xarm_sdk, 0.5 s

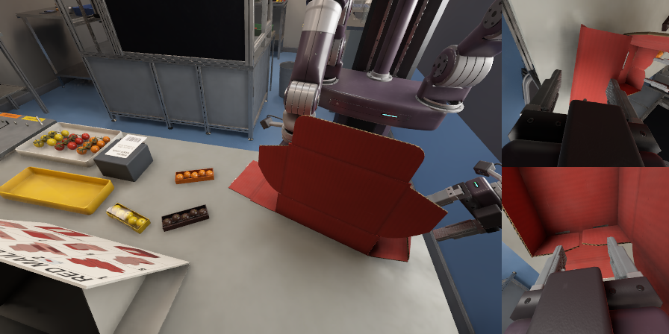R 482 -127 87, 1 0 -100, 100 0 1, 69. L 481 204 100, 17 -59 -79, -2 -80 59, 75. Base. Camera 927 -4 527, -64 -36 -68, -49 87 0
right.set_servo_cartesian([482.3, -127.5, 86.7, 179.5, -0.2, 89.8])
right.set_gripper_position(626)
left.set_servo_cartesian([480.8, 204.0, 99.8, 143.1, -8.6, 5.1])
left.set_gripper_position(679)
base.move(0.0, 0.0, 0.0)

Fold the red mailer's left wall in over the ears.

right.set_servo_cartesian([481.1, -127.9, 78.8, 180.4, -0.3, 89.8])
right.set_gripper_position(628)
left.set_servo_cartesian([478.9, 153.4, 79.4, 137.4, -8.7, 6.6])
left.set_gripper_position(681)
base.move(0.1, 0.1, 0.0)
